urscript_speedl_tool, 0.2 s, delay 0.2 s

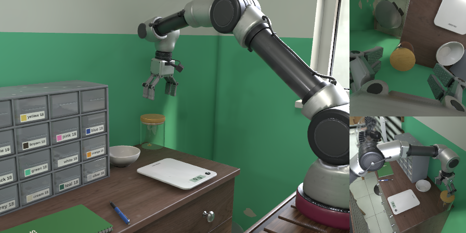R -53 243 1369, -8 99 7, -64 0 -76, 112. Camera 460, 1 23 97, 100 -2 0

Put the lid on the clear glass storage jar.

speedl(in_tool([0.000, 0.000, 0.000, 0.00, 0.00, 0.00]), a=5)
rq_move(0)
